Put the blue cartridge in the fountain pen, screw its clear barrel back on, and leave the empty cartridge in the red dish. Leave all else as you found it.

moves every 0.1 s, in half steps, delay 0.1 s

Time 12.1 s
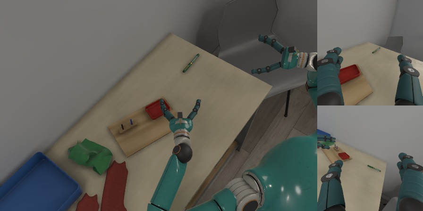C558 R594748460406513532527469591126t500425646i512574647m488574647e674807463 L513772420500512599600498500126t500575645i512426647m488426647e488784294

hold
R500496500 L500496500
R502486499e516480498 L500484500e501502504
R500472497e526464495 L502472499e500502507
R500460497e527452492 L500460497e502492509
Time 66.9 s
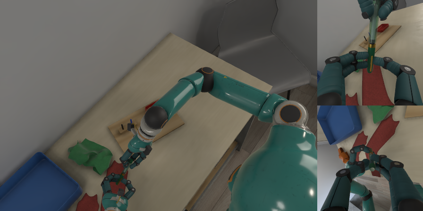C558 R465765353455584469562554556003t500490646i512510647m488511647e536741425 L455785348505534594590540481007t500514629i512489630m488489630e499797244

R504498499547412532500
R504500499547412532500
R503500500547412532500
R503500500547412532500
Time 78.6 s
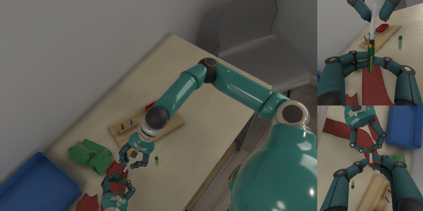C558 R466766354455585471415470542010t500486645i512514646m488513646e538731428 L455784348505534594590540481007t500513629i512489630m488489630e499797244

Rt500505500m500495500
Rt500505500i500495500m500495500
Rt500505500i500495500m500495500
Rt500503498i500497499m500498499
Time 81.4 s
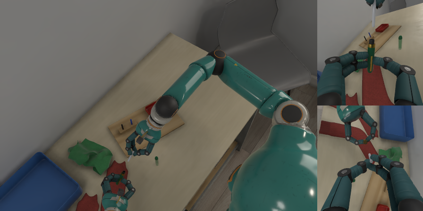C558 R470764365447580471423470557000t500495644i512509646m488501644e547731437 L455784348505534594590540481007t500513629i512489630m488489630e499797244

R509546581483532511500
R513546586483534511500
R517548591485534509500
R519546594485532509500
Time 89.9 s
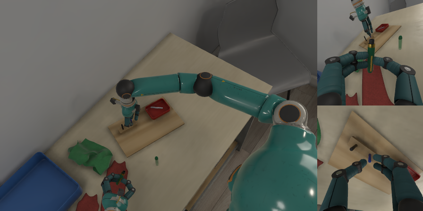C558 R462801418500600500531500595015t500483645i512515646m488515646e536746424 L455784348505534594590540481007t500513629i512489630m488489630e499797244

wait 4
Rt500502499i500499500m500499500
R499500498t500505498i500497499m500497499
Rt500505500i500496500m500496500
Ri500496501m500496501
Rt500503501i500496501m500497501
Rt500504500i500495500m500495500
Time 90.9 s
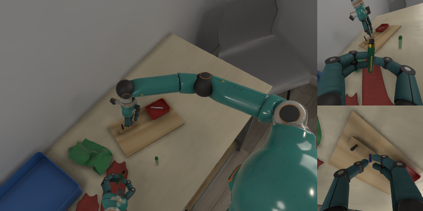C558 R461801418500600500531500595007t500488645i512512647m488512646e536746424 L455784348505534594590540481007t500513629i512489630m488489630e499797244

Rt500505500i500494499m500494499
Rt500505500i500494500m500494500 Lt500488492m500510494
Rt500501499i500498499m500499499
Rt500504498i500495498m500499499
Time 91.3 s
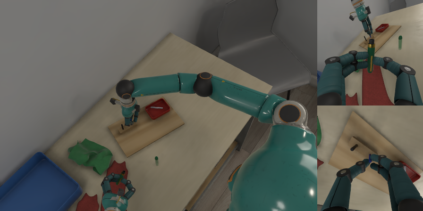C558 R461801418500600500531500595000t500492646i512509647m488506646e536746424 L455784348505534594590540481007t500514629i512489630m488489630e499797244

R500502500t500507496i500493496m500497498
Rm500496498
Rt500508496i500492496m500496498
R500500500499500498500t500507497m500497499
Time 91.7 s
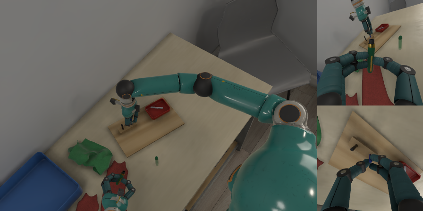C558 R461802418500600500531500595000t500492645i512508647m488505645e536746424 L455784348505534594590540481007t500514629i512489630m488489630e499797244

hold
hold
R502492499
R502484499
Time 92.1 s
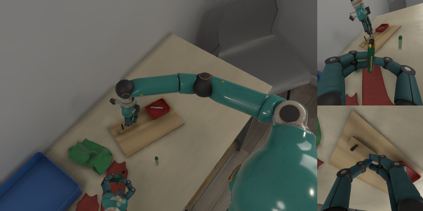C558 R461802418501600500531500595000t500493645i512508647m488503645e536746423 L455784348505534594590540481007t500514629i512489630m488489630e499797244

R501468494500498503500
R499456486499496506500
R500446467499492511500
R503444448498488517500
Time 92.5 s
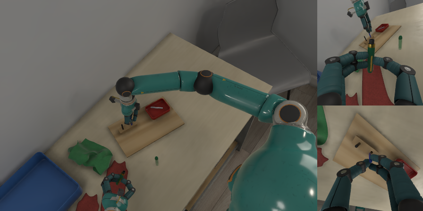C558 R461795417498600499530501595000t500493645i512508647m488503645e536744425 L455784348505534594590540481007t500514629i512489630m488489630e499797244

R505448428496486521500
R507454417496486521500
R507456411496486518500
R508456408495486516500
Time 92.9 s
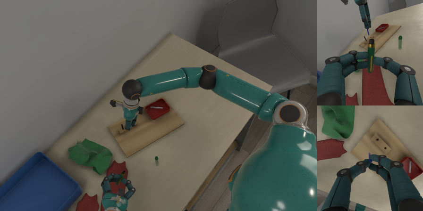C558 R462784402484599497520507598000t500493645i512508647m488503645e540742429 L455784348505534594590540481007t500514629i512489630m488489630e499797244

R510454409495488516500
R513454412497488515500
R516452412497488515500
R516452412495490514500
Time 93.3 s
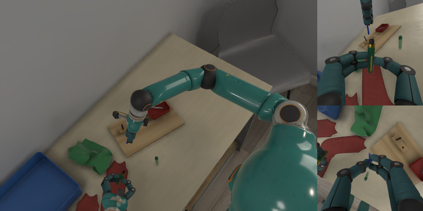C558 R464776385474596493511511599000t500493645i512508647m488503645e539741428 L455784348505534594590540481007t500514629i512489630m488489630e499797244

R518454413497488515500
R520456414497486515500
R517466424495486519500
R511476436494488522500
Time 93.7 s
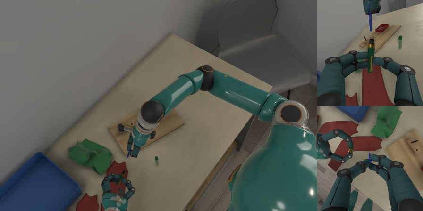C558 R468764364463592487499514599000t500493645i512508647m488503645e535738424 L455784348505534594590540481007t500513629i512489630m488489630e499797244

R505492458496490518500
R500502474495494514500
hold
hold
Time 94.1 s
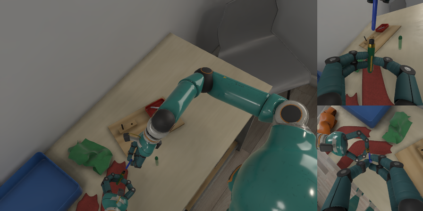C558 R470761353452586481490516598000t500493645i512508647m488503645e535739423 L455784348505534594590540481007t500513629i512489630m488489630e499797244

hold
R500502500
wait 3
R496504501498498501500
R494506502494496499500
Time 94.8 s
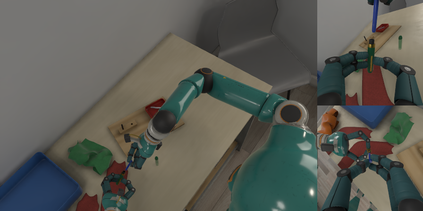C558 R469762353451585480490517598000t500493645i512508647m488503645e535740423 L455784348505534594590540481007t500513629i512489630m488489630e499797244

R492508503493496498500
R491508505496496498500
R494506502497498500500
hold
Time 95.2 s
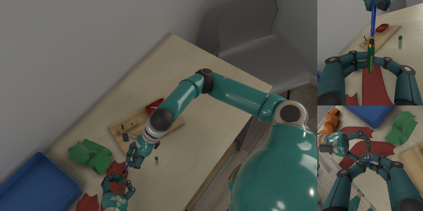C558 R468763354453585476488520597000t500493645i512508647m488503645e536742424 L455784348505534594590540481007t500513629i512489630m488489630e499797244

hold
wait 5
R500502497
R500504497
R499504498
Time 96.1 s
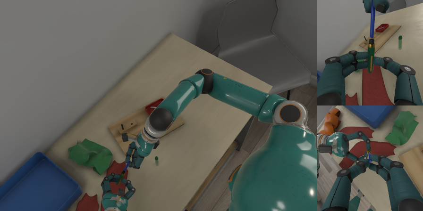C558 R468764353453585475487521597000t500493645i512508647m488503645e536742424 L455784348505534594590540481007t500514629i512489630m488489630e499797244

R497504500
R496504498
R499504498
hold
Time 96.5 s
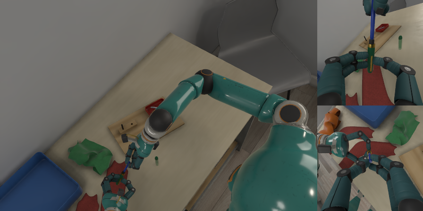C558 R467764353453585475487521597000t500493645i512508647m488503645e536743424 L455784348505534594590540481007t500513629i512489630m488489630e499797244

hold
hold
hold
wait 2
R497504500t500510496i500487495m500495498
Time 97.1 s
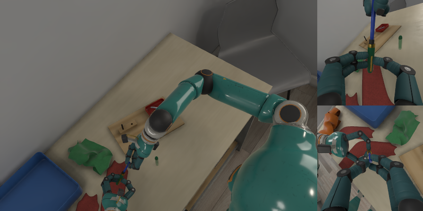C558 R467765353453585475487521597000t500493645i512508647m488503645e536743424 L455785348505534594590540481007t500513629i512489630m488489630e499797244

R495508496t500513493i500485493m500492496
R494512495t500513493i500484493
R494512495
R494514495
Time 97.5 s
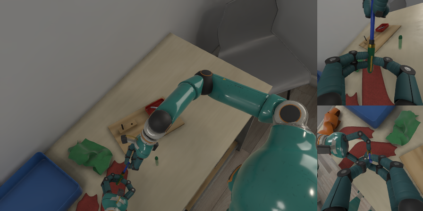C558 R467766353452584475487521597000t500494644i512508646m488501644e535743423 L455785348505534594590540481007t500514629i512489630m488489630e499797244

R494514495t500512494
hold
hold
R500506497
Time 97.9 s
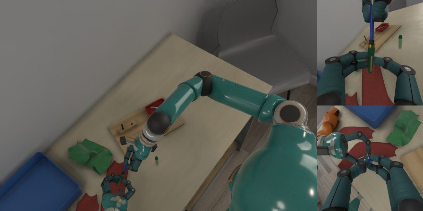C558 R466767352452584476487521597000t500495644i512508646m488501644e535744423 L455785347505534594590540481007t500514629i512489630m488489630e499797244

hold
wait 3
R500502497
R503500500
R504496502
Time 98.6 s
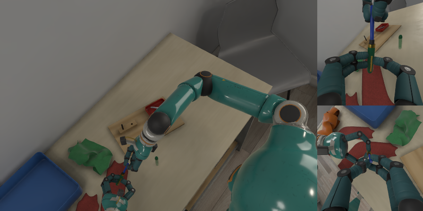C558 R466767352452584476487521597000t500495644i512508646m488501644e535744423 L455785347505534594590540481007t500514629i512489630m488489630e499797244

R504494502
R504492502
R504492502i500483492 Lm500510495
hold
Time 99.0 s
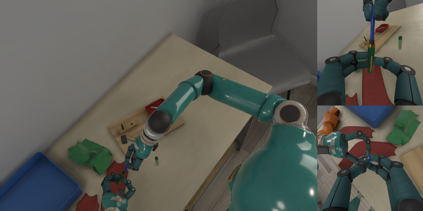C558 R467766353453585475487521597000t500494644i512508647m488501644e536743424 L455784348505533594590540481007t500514629i512489630m488489630e499797244

hold
R500496500
hold
hold
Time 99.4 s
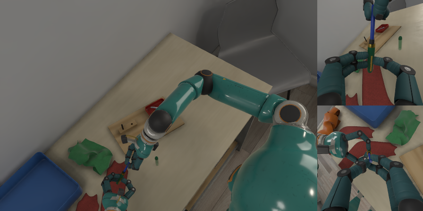C558 R467765353453585475487521597000t500494644i512508647m488501644e536743424 L455784348505534594590540481007t500513629i512489630m488489630e499797244

hold
hold
R500500500
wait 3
Rt500511495i500485493m500494497
Rt500505498i500493497m500497499
Rt500499500i500501500m500501500
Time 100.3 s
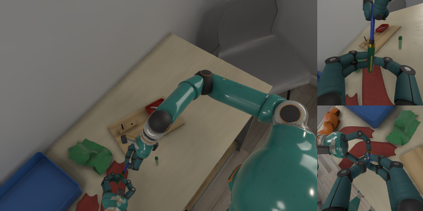C558 R467766353453585475487521597000t500494644i512508647m488501644e535743423 L455784348505534594590540481007t500513629i512489630m488489630e499797244

Rt500499500i500502500m500502500
Rt500498500i500503500m500503500
Rt500497499i500503499m500504500
Rt500491500i500507499m500510501
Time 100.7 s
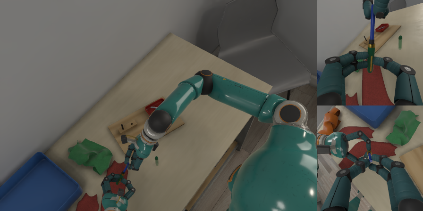C558 R467765353453585475487521597000t500492645i512511647m488503644e535743424 L455785348505534594590540481007t500513629i512489630m488489630e499797244

Ri500506500m500511502
Ri500504500m500510502
hold
Rt500498500i500501500m500504501
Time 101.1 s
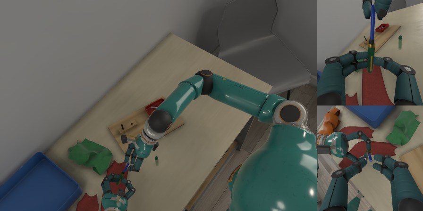C558 R467765353453585475487521597014t500483645i512517647m488513646e536743424 L455785348505534594590540481007t500513629i512489630m488489630e499797244

R504496502t500496500i500503500m500505500
R506488505m500504500
R514480512500498497500
R521478517502494493500
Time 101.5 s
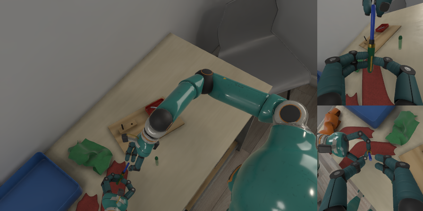C558 R468764354453585475487521597022t500480645i512519647m488519646e536742424 L455784348505534594590540481007t500513629i512489630m488489630e499797244

R526492523507490490500
R530514530512486483500
R535540536514482479500
R538560539514482476500
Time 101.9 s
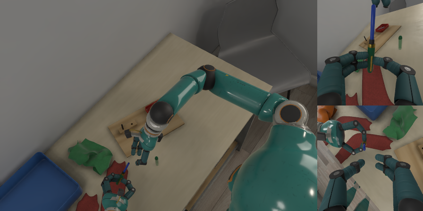C558 R473763358461589477482517597023t500479645i512520647m488520646e538740427 L455784348505534594590540481007t500513629i512489630m488489630e499797244

R541572539514482476500
R540572535517482477500
R538568529519482478500
R532562526519482478500
